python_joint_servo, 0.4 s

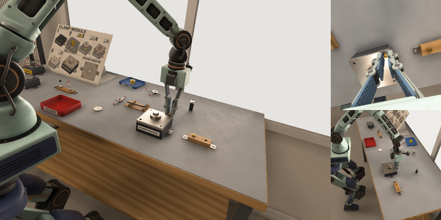R joints 2 38 -34 97 25 53 126, 490 -232 80, 0 0 -100, 14 -99 0, 11. Torso joints 303. Base. Camera -116 -554 468, 76 43 -49, 54 -83 11
arm.servo_j([0.038, 0.660, -0.589, 1.688, 0.436, 0.930, 2.206])
arm.gripper.move(0.011)
torso.move(0.303)
base.move(0.000, 0.000, 0.000)

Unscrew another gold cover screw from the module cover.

arm.servo_j([0.104, 0.630, -0.489, 1.696, 0.354, 0.904, 1.828])
arm.gripper.move(0.000)
